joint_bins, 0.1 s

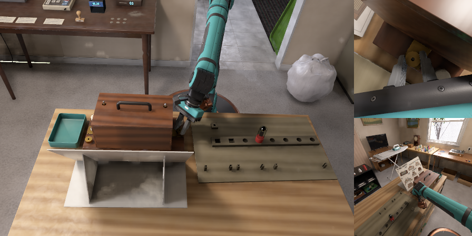R joints 19 -15 120 -18 53 -138, 533 -218 45, 28 -35 -89, -80 -60 -1, 25. Camera 1329 -367 954, -68 11 -72, 11 99 5

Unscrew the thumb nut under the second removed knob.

128 128 128 128 128 128 89
